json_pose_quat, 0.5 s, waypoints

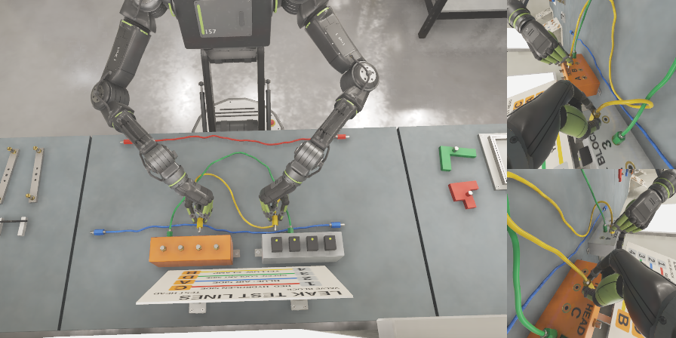R 649 -94 98, 71 -7 -71, 2 100 -8, 4, tips 16 33 124, 16 59 125, 7 45 62, -10 43 55, -22 42 51. L 651 126 97, 70 5 -72, 1 100 8, 5, tips 16 -32 124, 16 -59 125, 7 -45 63, -10 -43 56, -22 -42 51. Base. Camera 937 59 1140, -39 1 -92, 4 100 -1
{"right": {"position": [0.649, -0.094, 0.098], "rotation": [0.382, -0.006, 0.923, -0.041], "gripper": 0.004, "thumb": [0.016, 0.033, 0.124], "index": [0.016, 0.059, 0.125], "middle": [0.007, 0.045, 0.062], "ring": [-0.010, 0.043, 0.055], "little": [-0.022, 0.042, 0.051]}, "left": {"position": [0.651, 0.126, 0.097], "rotation": [0.374, 0.021, 0.926, 0.036], "gripper": 0.005, "thumb": [0.016, -0.032, 0.124], "index": [0.016, -0.059, 0.125], "middle": [0.007, -0.045, 0.063], "ring": [-0.010, -0.043, 0.056], "little": [-0.022, -0.042, 0.051]}, "base": [0.000, 0.000, 0.000]}

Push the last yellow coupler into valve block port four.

{"right": {"position": [0.650, -0.094, 0.085], "rotation": [0.373, -0.008, 0.927, -0.043], "gripper": 0.000, "thumb": [0.017, 0.046, 0.120], "index": [0.017, 0.048, 0.122], "middle": [0.007, 0.045, 0.063], "ring": [-0.010, 0.043, 0.056]}, "left": {"position": [0.652, 0.125, 0.085], "rotation": [0.374, 0.017, 0.927, 0.037], "gripper": 0.000, "thumb": [0.018, -0.044, 0.120], "index": [0.018, -0.048, 0.122], "little": [-0.021, -0.041, 0.052]}}
